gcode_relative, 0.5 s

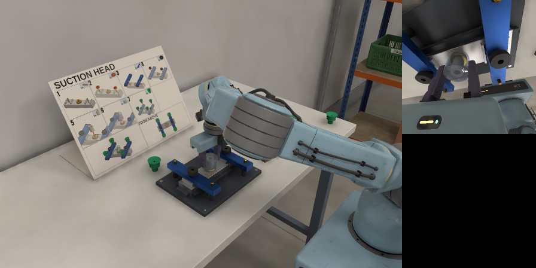R 505 116 932, 1 0 -100, -12 -99 0, 42. Base. Camera -39 772 1535, 57 -63 -53, -74 -67 0

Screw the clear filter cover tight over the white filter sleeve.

G91 G1 X-8.5 Y3.3 Z-0.6 A0.1 B-0.1 C-23.7 S35.7
